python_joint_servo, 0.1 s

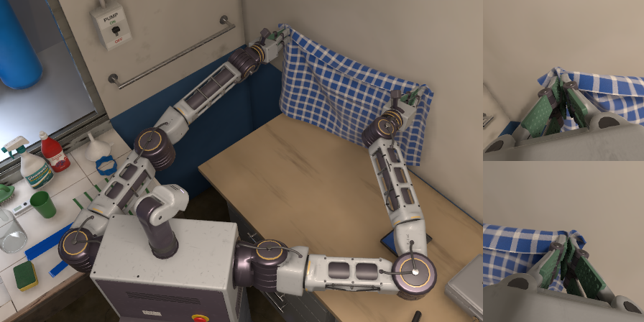R joints 73 97 -58 111 28 -53 67, 613 -660 457, 83 -53 -16, -54 -84 0, 3. L joints 100 -18 -86 21 -109 19 -150, 883 -237 466, 83 -53 -16, -51 -85 15, 3. Torso joints 411. Camera -521 -360 1552, 61 15 -78, 13 -99 -8
right.servo_j([1.269, 1.688, -1.018, 1.946, 0.497, -0.925, 1.167])
right.gripper.move(0.003)
left.servo_j([1.742, -0.312, -1.499, 0.368, -1.901, 0.332, -2.620])
left.gripper.move(0.003)
torso.move(0.411)

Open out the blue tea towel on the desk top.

right.servo_j([1.268, 1.689, -1.018, 1.947, 0.496, -0.924, 1.168])
right.gripper.move(0.004)
left.servo_j([1.738, -0.316, -1.495, 0.358, -1.893, 0.322, -2.635])
left.gripper.move(0.006)
